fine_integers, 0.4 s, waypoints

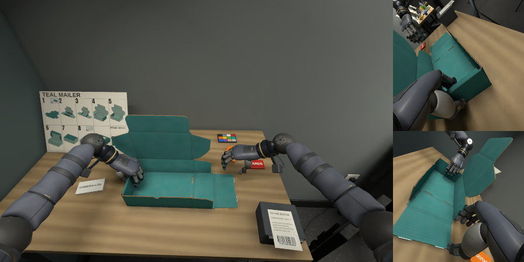R 594 -135 941, 5 24 -97, 21 95 24, 50, tips 14 14 124, 21 79 125, 4 79 125, -13 80 121, -28 81 109. L 548 274 897, 0 5 -100, 5 100 5, 3, tips 18 -40 123, 24 -59 124, 6 -58 123, -12 -58 120, -26 -57 109. Base. Camera 132 1 1523, 77 2 -64, 3 -100 0
59440,-13480,94083,3414,30774,3754,5008,1445,1395,12405,2140,7883,12522,406,7922,12534,-1263,7970,12137,-2797,8150,10909,54814,27439,89721,787,31394,801,310,1768,-4049,12255,2427,-5873,12449,568,-5845,12310,-1178,-5813,12010,-2597,-5704,10907,0,0,0

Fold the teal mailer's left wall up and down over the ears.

63244,-15043,91477,700,31072,4005,4979,1450,1374,12439,2143,7888,12520,403,7938,12538,-1239,7976,12122,-2796,8154,10907,54902,27558,88823,737,31439,884,0,1995,-7271,10462,1993,-3964,11596,518,-4611,11663,-1165,-5451,11856,-2488,-5799,10856,-8,4,-1
